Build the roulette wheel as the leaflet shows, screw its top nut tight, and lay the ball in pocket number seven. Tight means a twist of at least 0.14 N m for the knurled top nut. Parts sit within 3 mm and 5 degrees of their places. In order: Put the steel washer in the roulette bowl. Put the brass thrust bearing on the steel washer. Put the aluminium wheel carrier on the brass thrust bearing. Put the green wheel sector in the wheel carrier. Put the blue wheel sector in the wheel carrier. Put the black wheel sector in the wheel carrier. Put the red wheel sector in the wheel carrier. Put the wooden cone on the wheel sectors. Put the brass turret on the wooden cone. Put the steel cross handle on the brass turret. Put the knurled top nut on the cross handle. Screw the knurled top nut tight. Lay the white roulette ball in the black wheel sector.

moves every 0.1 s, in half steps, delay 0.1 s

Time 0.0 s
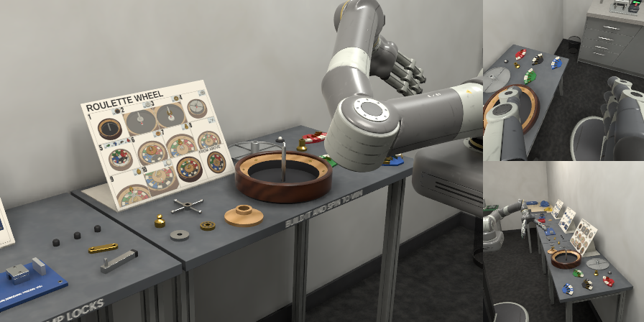C520 R591587635536564568587504450152t500408676i530590678m500590678r470590678e553576496

hold
B504500498
B514500492
B527500483
B539499475
R499502506 B549499469
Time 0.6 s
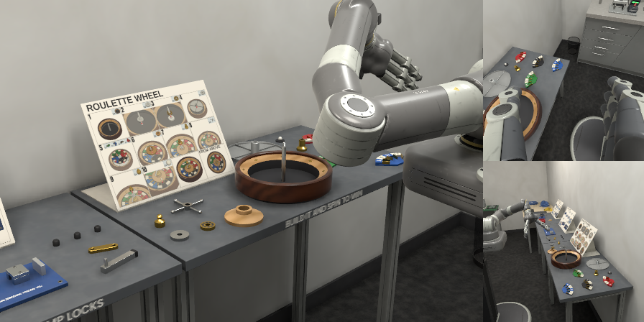C520 R589587643538564567585504447152t500408676i530590678m500590678r470590678e549576503

B556498466
B560498463
B561498463
B558498465
B553498468
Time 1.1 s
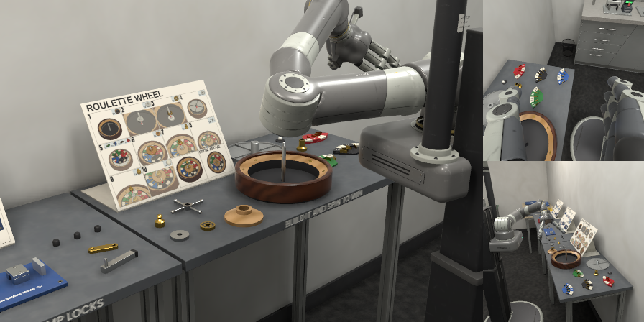C520 R586587676547564560577504436152t500408676i530590678m500590678r470590678e527576541

B544499473
B533499480
B521499487
R501498494
hold
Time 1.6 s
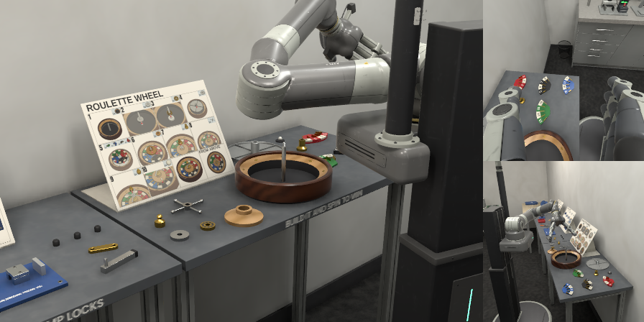C520 R586587695552564556571504430152t500408676i530590678m500590678r470590678e515576570

R501498496
hold
hold
hold
hold
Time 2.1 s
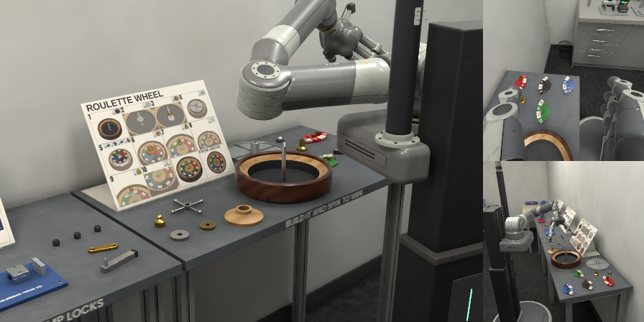C520 R586587695552564557572504430152t500408676i530590678m500590678r470590678e515576569

Ri500503499r500503499
Ri500513494r500513494
Ri500520490r500520490
Ri500527483r500527483
Ri500521485r500521485
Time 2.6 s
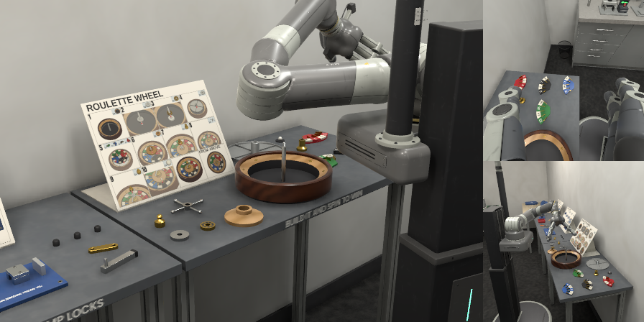C520 R586587695552564557572504430152t500408676i530606671m500590678r470606671e515576569

Ri500514489r500514489
Ri500507494r500507494
hold
hold
hold
R502504500498502500500
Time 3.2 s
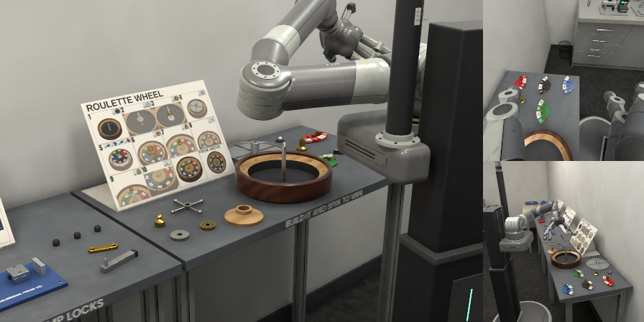C520 R586587695552564557572504430152t500407676i530625657m500590678r470625657e515576569

R506510499496504499500e498490500
R508514499494504499500e496478503
R510520498492506499500e497476505
R512526496490508498500e498472510
R512530496487510496500e497464509
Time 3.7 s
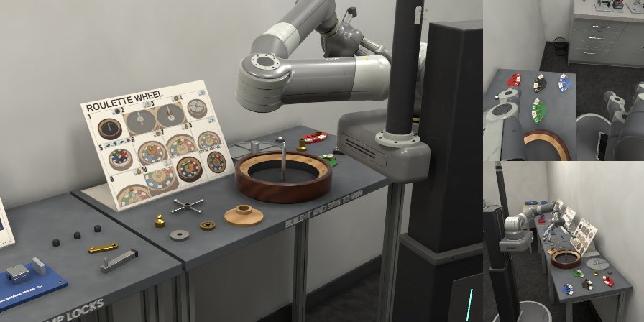C520 R588591694555567551568499427152t500407676i530625657m500590678r470625657e515572571

R513534494487510496500e500458510
R511536492485508494500e502450512
R507538493483508495500e502442514
R503542493483508495500e503442518
R499542492483506495500e507438517
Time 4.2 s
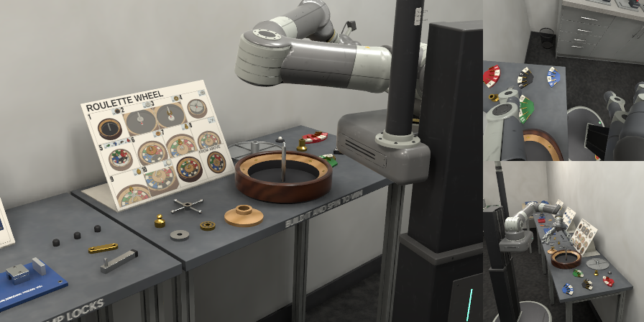C520 R591601692562570536561485422152t500407676i530625657m500590678r470625657e515560574

R493542493483502495500e509436519
R487542494483500495500e511436519
R479540495485498494500e515434520
R471540496485494496500e517434520
R465538495488492498500e521434521
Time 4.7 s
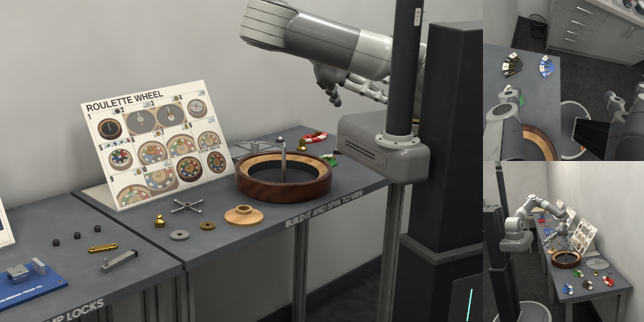C520 R587613690566571525560470426152t500407676i530625657m500590678r470625657e517543579

R459536496490490500500e523436521
R453532497490488502500e525438520
R447528498492486503500e527440520
R443526499493486505500e529442520
R441522497495486507500e529448518
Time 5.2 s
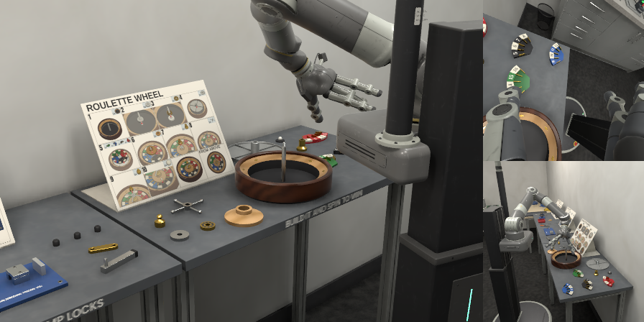C520 R574622689564573525567463436152t500407676i530625657m500590678r470625657e524526584

R441518497497486509500e529452516
R443514497497486509500e528456514
R447510496497488509500e526462514
R451508495499490508500e524468512
R457504497499492508500e520472509
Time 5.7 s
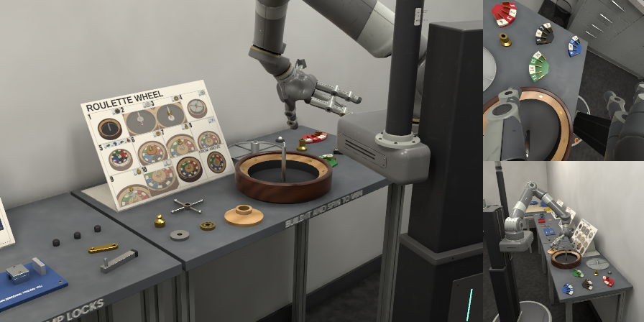C520 R559627688555578530577466446152t500407676i530625657m500590678r470625657e531514589

R465502497499492506500e517478507
R475502498501494504500e513484506
R486502498501496504500
R494500499
hold
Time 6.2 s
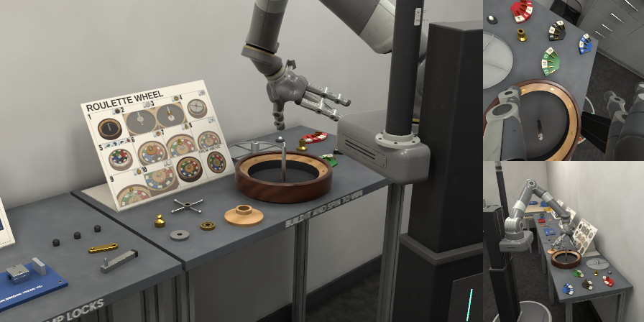C520 R551627688550580533581470450152t500407676i530625657m500590678r470625657e535509590

hold
R497486494t500506500m500494500
R490472487498500500500t500512500m500488500
R470470466494496503500t500511500m500489500
R453476447491494507500t500510499m500490499
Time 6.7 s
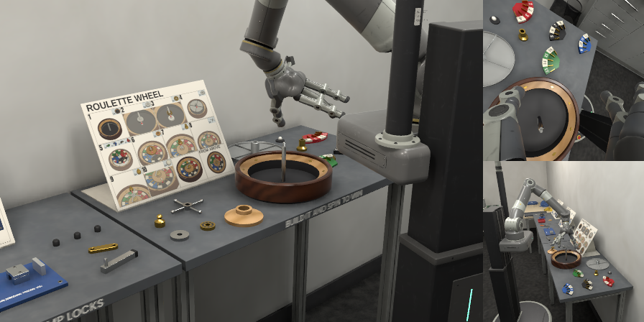C520 R549623685549581533582470451141t500416677i530625657m500581679r470625657e537507589

R438486429487492508500t500507499m500489499
R429496418485490508500t500507500m500489500
R424504415485490510500t500507500m500488500
R424510415485490510500t500507500m500488500
R426520414485490510500t500507500m500488500e513490492
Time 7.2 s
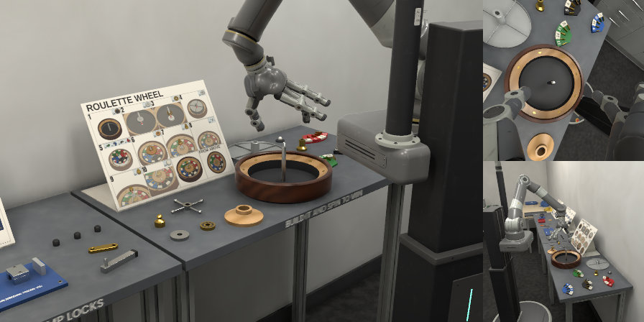C520 R530622664539588527588472462113t500427676i530625657m500564678r470625657e546500582

R426528416485490510500t500508499m500488500
R427534418485490510500t500508500m500488499
R429540420486488512500t500509500m500488494
R431544420486488514500t500510500m500488488
R431544422486490514500t500510500m500494493
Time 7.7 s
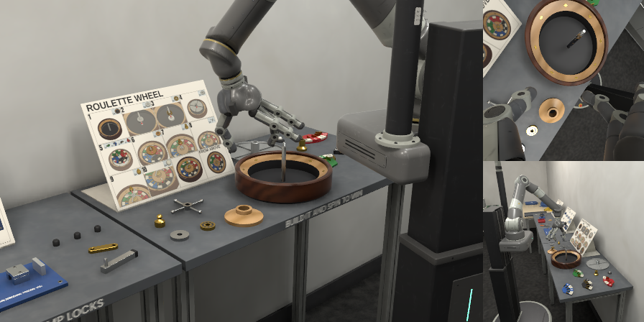C520 R510631641528594519594477475082t500438676i530625657m500544674r470625657e547500578

R429544422486490512500t500510500m500496493
R429544422488488512500t500509498m500497494
R429544420488488514500t500511492
R431544420488488516500t500512487
R431544422488488516500t500510491m500498499
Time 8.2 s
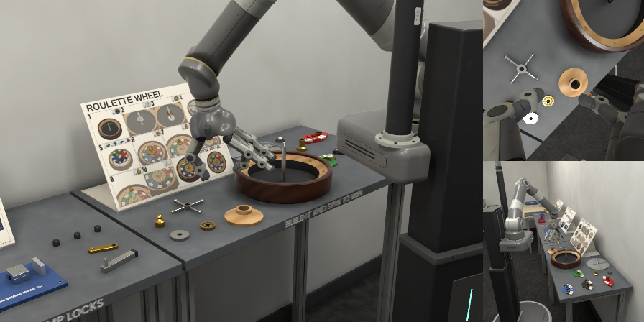C520 R491643618516598511598485488059t500454672i530625657m500536663r470625657e542506575

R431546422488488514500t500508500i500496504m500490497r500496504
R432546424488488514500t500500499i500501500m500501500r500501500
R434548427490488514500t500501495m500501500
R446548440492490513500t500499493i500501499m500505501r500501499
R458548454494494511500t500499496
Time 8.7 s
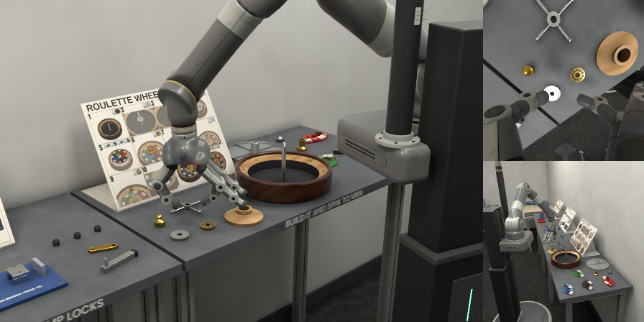C520 R472655597504600503600496500048t500463663i530624658m500534662r470624658e535515572

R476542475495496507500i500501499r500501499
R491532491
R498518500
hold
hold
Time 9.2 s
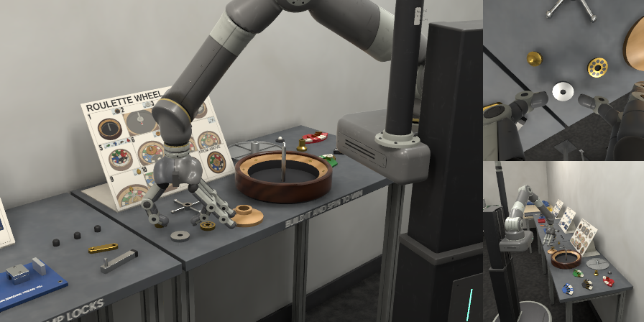C520 R468663592501600500600499502051t500462660i530623658m500536662r470623658e531521571

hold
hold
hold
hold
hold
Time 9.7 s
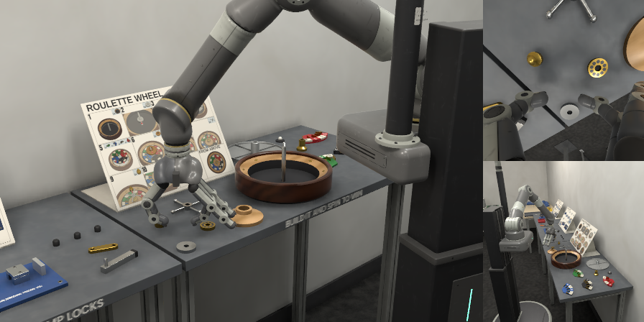C520 R468663592500600500600500502051t500461660i530623658m500536662r470623658e531521572

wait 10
R505500483500492500500
R513500466500482500500
R518498449500474500500
R521498440500472500500
R517500451500476500500
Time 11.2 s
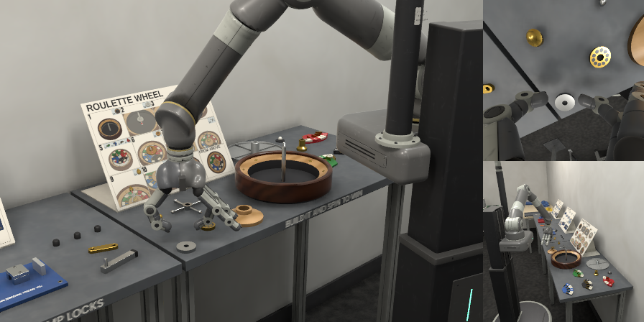C520 R470663584500600500599500517051t500461660i530623658m500536662r470623658e532519569

R513500466500482500500
R505500483
R501500494500498500500
R500500500
hold
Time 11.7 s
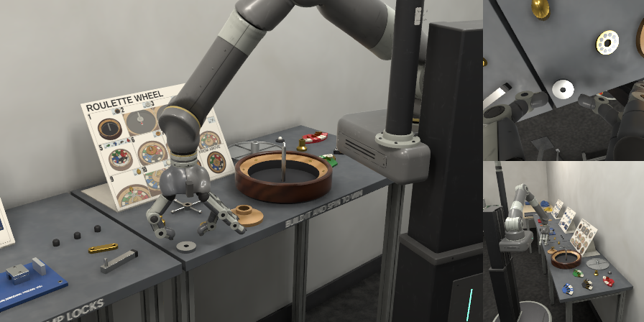C520 R473663577500600500596500528051t500461660i530623658m500536662r470623658e535518566

hold
hold
R500510500
R500522500
R500532500
R502534500
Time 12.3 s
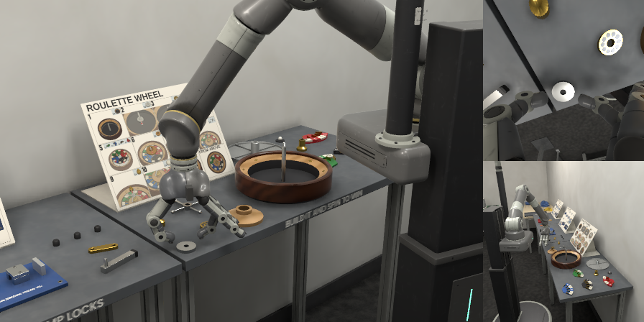C520 R472667577500600500596500528051t500461660i530623658m500536662r470623658e534520566

R502526500
R500518500
hold
hold
Rt500505498m500496498
Rm500495498
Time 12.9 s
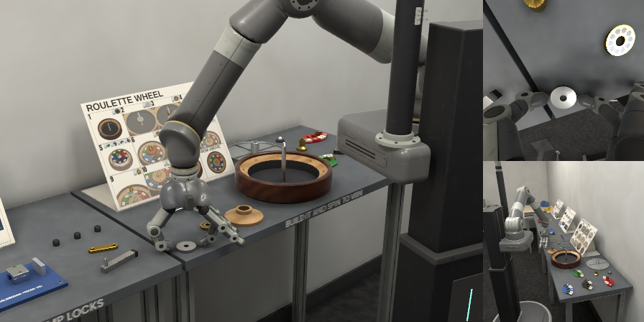C520 R473671577500600500596500528051t500462660i530623658m500536662r470623658e531523566

Rm500495499
Rm500495500
Rm500495500
Rt500503500m500500501
Rt500505500i500501499m500497499r500501499
Rt500507498i500497503m500494497r500497503
Rt500505499i500494505m500495498r500494505
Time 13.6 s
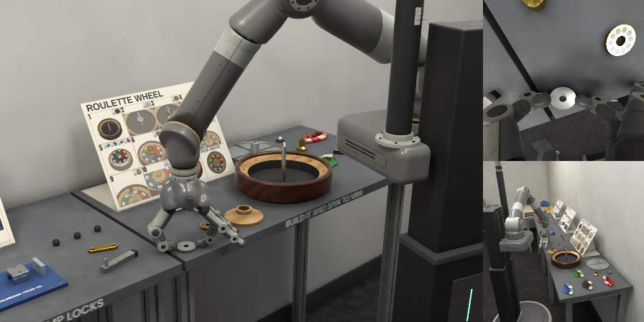C520 R473672577500600500596500528039t500468658i530623659m500530660r470623659e531524566

hold
Rt500503499
R500492502i500497503r500497502
R500484500
R500474500t500504499i500499501r500497502
R500470500t500504499i500499500m500496499r500496503
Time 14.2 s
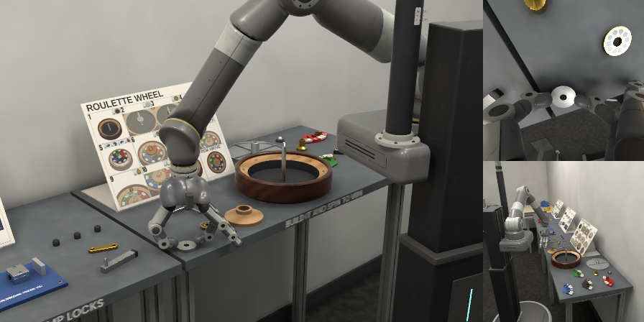C520 R473670577500600500596500528036t500469658i530616665m500528659r470615665e532522566

R500472500t500505498i500499500m500495498r500494504
R502478500t500505498i500498501m500493498r500494504
R502488500t500506498i500492505m500492497r500495503
Rm500491497r500494503
Rt500507497i500492505m500490496r500494504
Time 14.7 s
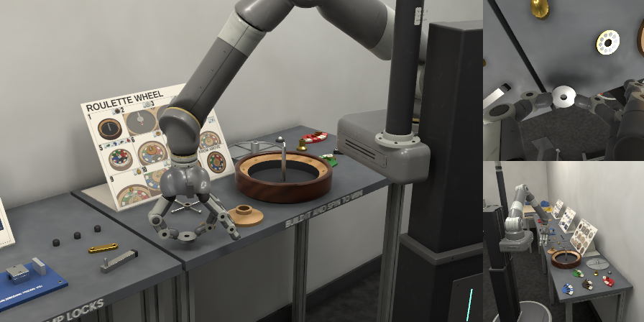C520 R473664577500600500596500528035t500470658i530610668m500529660r470608670e535518566

Ri500492505r500492504
Ri500492505m500489496r500493504
Ri500493504
R500496502r500495502
R503484506500496500500
